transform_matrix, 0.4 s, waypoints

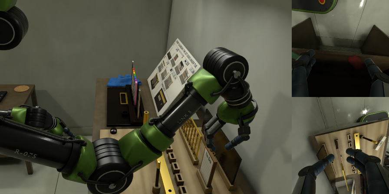R 688 -110 1009, -9 10 -99, -99 11 10, 29, tips 0 -24 145, 12 22 147, -12 22 147. L 232 295 682, 48 0 -88, 0 100 0, 126, tips 0 72 146, 12 -71 147, -12 -71 147. Base. Camera 384 -592 1423, 16 86 -48, 99 -14 7
right matrix: -0.122 -0.989 -0.088 0.688 -0.989 0.113 0.100 -0.110 -0.089 0.099 -0.991 1.009; gripper: 0.029; thumb: 0.000 -0.024 0.145; index: 0.012 0.022 0.147; middle: -0.012 0.022 0.147
left matrix: -0.878 -0.005 0.479 0.232 -0.006 1.000 -0.002 0.295 -0.479 -0.005 -0.878 0.682; gripper: 0.126; thumb: 0.000 0.072 0.146; index: 0.012 -0.071 0.147; middle: -0.012 -0.071 0.147
base: 0.000 0.000 0.000

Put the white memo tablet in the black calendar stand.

right matrix: -0.122 -0.989 -0.089 0.694 -0.989 0.113 0.099 -0.063 -0.088 0.100 -0.991 0.952; index: 0.012 0.023 0.146; middle: -0.012 0.022 0.146
left matrix: -0.878 -0.004 0.479 0.232 -0.006 1.000 -0.002 0.295 -0.479 -0.005 -0.878 0.682; gripper: 0.125; thumb: 0.000 0.072 0.145; index: 0.012 -0.070 0.147
